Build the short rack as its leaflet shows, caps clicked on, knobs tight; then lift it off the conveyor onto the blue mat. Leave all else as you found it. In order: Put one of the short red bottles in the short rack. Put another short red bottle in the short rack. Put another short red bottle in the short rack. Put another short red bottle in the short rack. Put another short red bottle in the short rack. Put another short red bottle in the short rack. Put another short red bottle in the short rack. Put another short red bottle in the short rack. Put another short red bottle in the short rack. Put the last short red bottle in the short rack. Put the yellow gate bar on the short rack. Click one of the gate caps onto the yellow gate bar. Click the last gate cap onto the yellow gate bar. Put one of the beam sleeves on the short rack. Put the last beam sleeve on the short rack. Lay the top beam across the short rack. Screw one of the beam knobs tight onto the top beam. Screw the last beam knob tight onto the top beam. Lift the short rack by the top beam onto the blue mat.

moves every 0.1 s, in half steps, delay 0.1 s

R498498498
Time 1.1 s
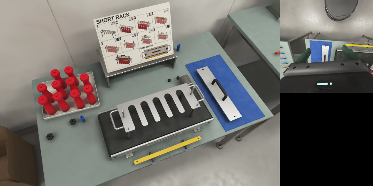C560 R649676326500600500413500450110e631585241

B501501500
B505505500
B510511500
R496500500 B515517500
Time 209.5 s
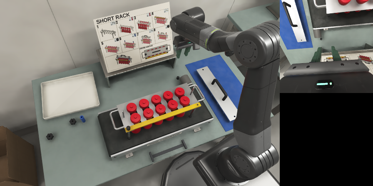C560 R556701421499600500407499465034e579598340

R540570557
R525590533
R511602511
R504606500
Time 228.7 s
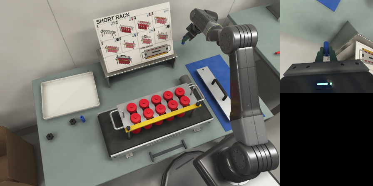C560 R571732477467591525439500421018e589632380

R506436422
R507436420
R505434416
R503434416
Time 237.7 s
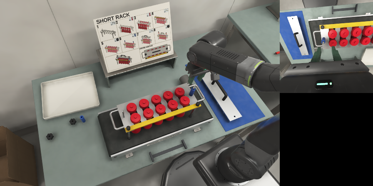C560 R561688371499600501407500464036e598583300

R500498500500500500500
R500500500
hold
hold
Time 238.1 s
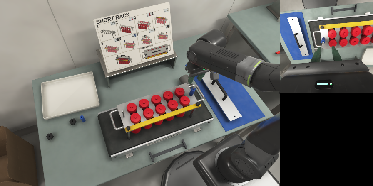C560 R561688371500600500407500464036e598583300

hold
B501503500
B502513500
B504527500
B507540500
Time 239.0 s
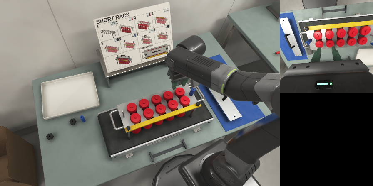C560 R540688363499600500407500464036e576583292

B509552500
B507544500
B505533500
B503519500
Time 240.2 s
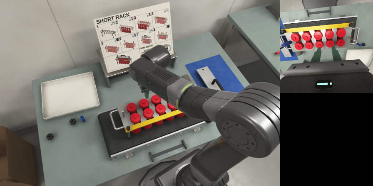C560 R513688353500600500407500465036e550583282

R470500499
R454502501
R437502503
R419502503
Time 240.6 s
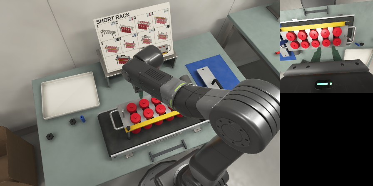C560 R506688353500600500406500465036e547583284

R407500504
R401502505
R397504507
R397502507
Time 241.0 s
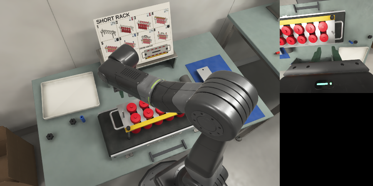C560 R485689354500600500406500465036e537585290

R397500507
R399502507
R399506507
R399510507
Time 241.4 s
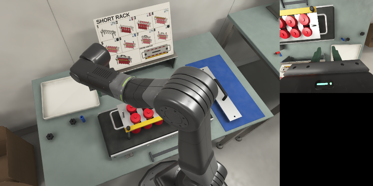C560 R462690356500600500407500465036e523591296

R397514507
R401524503
R409538500
R420556499
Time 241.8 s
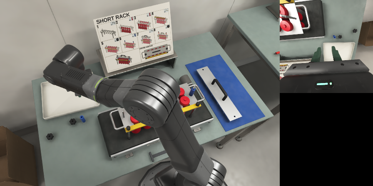C560 R439694357500600500406500465036e507599301

R430570498
R448584498
R464592498
R478596500
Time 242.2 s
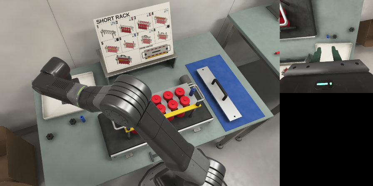C560 R425711356500600500407500464036e492611305

R488600501
R496602502
R500602504
R502594502
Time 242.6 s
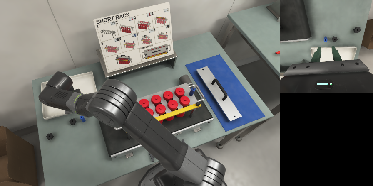C560 R422734357500600500406500465036e483621308

R504584500
R504570500
R504558502
R504546502
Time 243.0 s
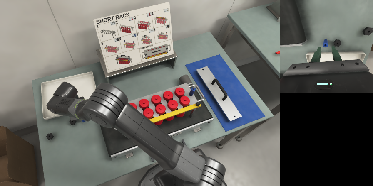C560 R422752357500600500407500465036e477631312

R502536500
R502530500
R502530498
R502524498
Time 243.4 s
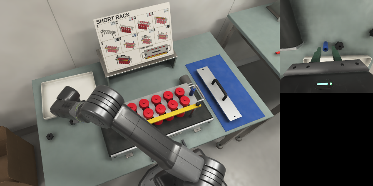C560 R422760357500600500407500465036e474637314

R502516498
R502506500
hold
hold
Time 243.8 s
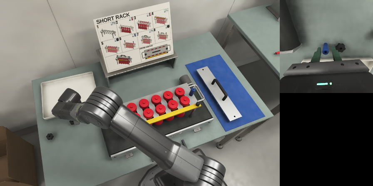C560 R422764357500600500407500465036e472640314

hold
hold
hold
R504496498
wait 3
R502498500500500500464
hold
hold
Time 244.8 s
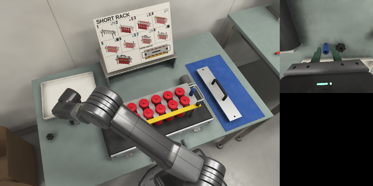C560 R422763357500600500407500465036e472639314

hold
hold
hold
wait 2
R502486498
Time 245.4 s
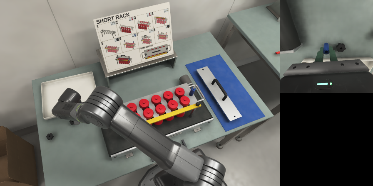C560 R422763357500600500407500465018e472639314

R502474498
R504454498
R506438501
R504416500
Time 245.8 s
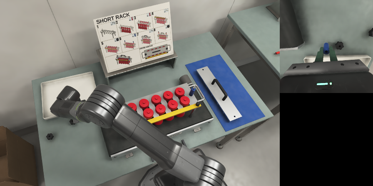C560 R422756357500600500407500465018e474636313

R500402498
R501398494
R505402492
R504400496
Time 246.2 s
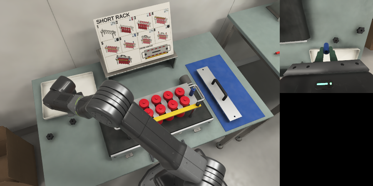C560 R422736357499600500406500465018e481624310

R502398500
R502398502
R504398502
R512398501
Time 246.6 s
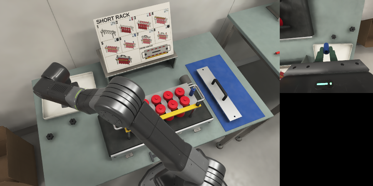C560 R423714357500600500407500465018e488615306

R520398500
R533404493
R550414487
R568434481
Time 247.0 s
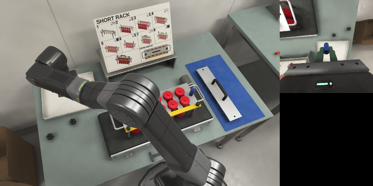C560 R428692356499600500407500464018e497606303

R583456479
R592476472
R596488468
R598494468
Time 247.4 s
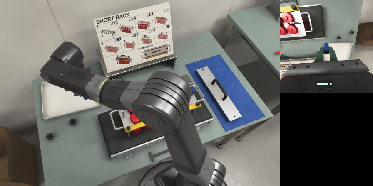C560 R446684351499600500407499464018e512595296

R598496472
R593496474
R587494475
R577494476
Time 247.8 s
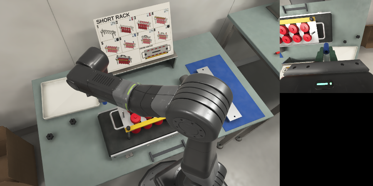C560 R466684345499600500407499465018e528588289

R565496479
R552498483
R539502488
R529506493
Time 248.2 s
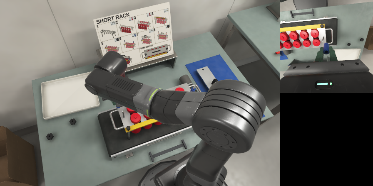C560 R480683341499600500406500465018e539584284

R521510496
R512514499
R506516501
hold
